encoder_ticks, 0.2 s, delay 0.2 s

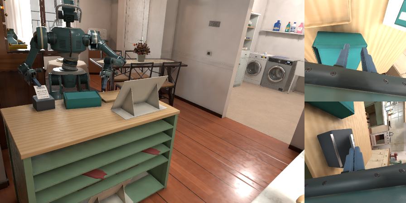R joints -16 23 14 122 60 -50 62, 449 -270 142, 81 43 -41, 41 9 91, 0. L joints 48 39 -49 97 59 -81 -52, 532 175 135, 29 -25 -92, 95 -3 31, 28. Torso joints 453. Base. Camera 2098 -286 663, -81 47 -36, 47 88 10
1867,2308,2206,3432,2726,1480,2754,0,2590,2496,1489,3154,2716,1132,1460,28,453,0,0,2048

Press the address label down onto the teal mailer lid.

1969,2343,2169,3492,2611,1311,2948,0,2590,2495,1489,3152,2716,1132,1459,28,453,0,0,2048
